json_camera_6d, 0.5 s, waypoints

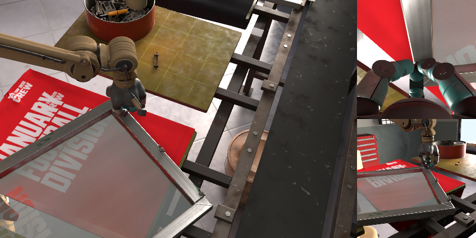R -153 -34 1176, -6 58 81, -100 -2 -6, 6, tips 0 -16 117, 12 7 119, -10 6 117. Camera 1001, 6 -58 -81
{"arm": {"position": [-0.153, -0.034, 1.176], "rotation": [0.020, 0.813, -0.582, -0.998, -0.016, -0.057], "gripper": 0.006, "thumb": [0.000, -0.016, 0.117], "index": [0.012, 0.007, 0.119], "middle": [-0.010, 0.006, 0.117]}}

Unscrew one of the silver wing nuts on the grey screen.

{"arm": {"position": [-0.153, -0.031, 1.178], "rotation": [-0.273, 0.772, -0.574, -0.960, -0.254, 0.116], "gripper": 0.032, "thumb": [0.000, -0.031, 0.118], "index": [0.026, 0.015, 0.118], "middle": [-0.025, 0.015, 0.117]}}
